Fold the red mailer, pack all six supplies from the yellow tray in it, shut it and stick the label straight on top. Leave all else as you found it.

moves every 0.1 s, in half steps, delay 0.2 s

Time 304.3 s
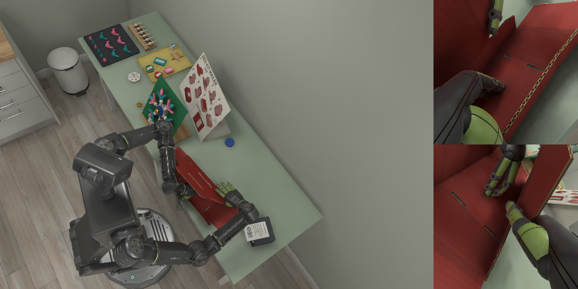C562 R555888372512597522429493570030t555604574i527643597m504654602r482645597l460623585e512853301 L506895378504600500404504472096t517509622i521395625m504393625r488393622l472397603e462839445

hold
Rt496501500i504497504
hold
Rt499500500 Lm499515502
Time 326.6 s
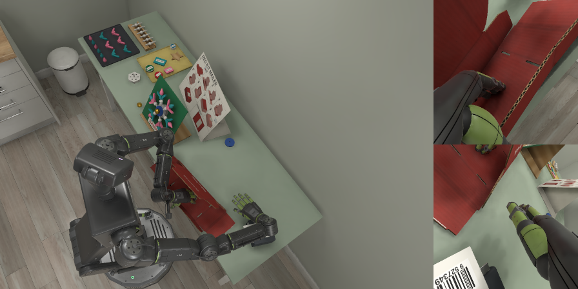C562 R576884354512597521432493573028t552605575i527643597m504654602r482645597l460623585e521836303 L494895368502600500404502471096t515513623i521395625m504391625r488393622l472397603e464845437

R477462450502528506500 L498472504m500510502e507480507
R462470453499528508500e471534425 L501460504m499500500e507478507
R449476455495528511500 L501454504500504500500m500493499e506476508
R441476458494528512500 L503448505500506500500t501501500m500492498e507470510
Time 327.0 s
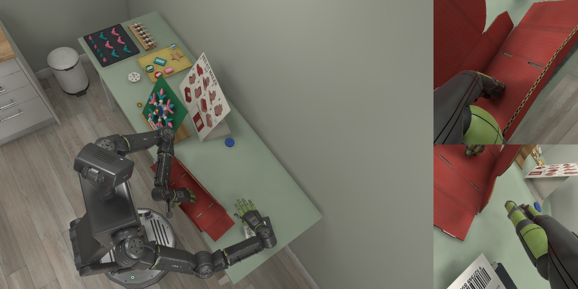C562 R574877343513597521448489584029t555604575i527643597m504654602r482645597l460623585e517845287 L494892369500600500404500471096t515512623i521395625m505402627r488393622l472397603e465842438

R441478461495528513500 L503448505500510500500m500494499
R442480463493528515500 L505446507500512500500
R442480463493528515500 L506444508500514500500
R439480460493528515500 L506446508500516500500
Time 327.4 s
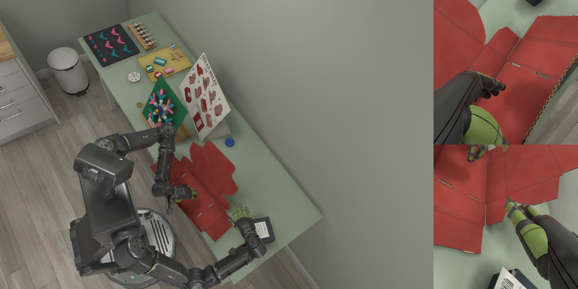C562 R563872334509599515468489594030t556604575i527643597m504654602r482645597l460623585e509851271 L495882369500600500403500475096t515513623i521395625m504394625r488393622l472397603e467837440

R445480463494524512500 L504452509500514500500
R456482472497518510500 L504462509500510500500
R471488484497512507500 L502474506500506500500e499478513
R485494493498506504500
